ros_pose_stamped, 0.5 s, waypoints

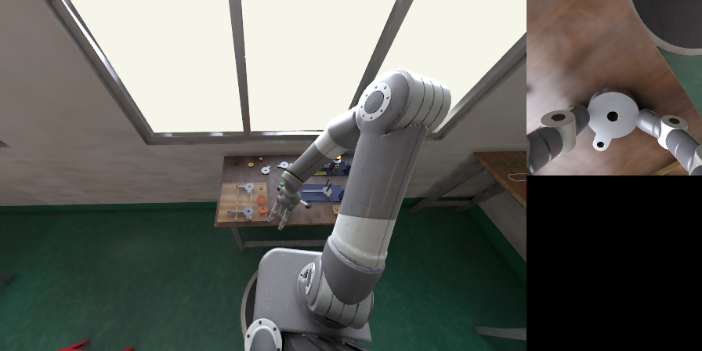R 411 84 784, 0 0 -100, -84 54 0, 43, tips 0 -35 175, 30 100 174, 0 31 177, -30 101 174. Base. Camera 13 164 1595, 59 6 -81, 10 -100 0
pose: {position: {x: 0.4106, y: 0.0844, z: 0.7843}, orientation: {x: 0.480, y: -0.877, z: 0.000, w: 0.001}}
gripper: {position: 0.0429}
thumb: {thumb_x: 0.0000, thumb_y: -0.0355, thumb_z: 0.1753}
index: {index_x: 0.0303, index_y: 0.1005, index_z: 0.1743}
middle: {middle_x: 0.0000, middle_y: 0.0307, middle_z: 0.1774}
ring: {ring_x: -0.0303, ring_y: 0.1007, ring_z: 0.1742}
base: {forward: 0.0000, left: 0.0000, turn_left: 0.000}

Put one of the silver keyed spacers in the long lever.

pose: {position: {x: 0.4108, y: 0.0838, z: 0.7924}, orientation: {x: 0.480, y: -0.877, z: 0.000, w: 0.001}}
gripper: {position: 0.0283}
thumb: {thumb_x: 0.0000, thumb_y: -0.0158, thumb_z: 0.1695}
index: {index_x: 0.0303, index_y: 0.0991, index_z: 0.1751}
middle: {middle_x: 0.0000, middle_y: 0.0023, middle_z: 0.1671}
ring: {ring_x: -0.0303, ring_y: 0.0993, ring_z: 0.1750}
base: {forward: 0.0002, left: 0.0000, turn_left: 0.000}
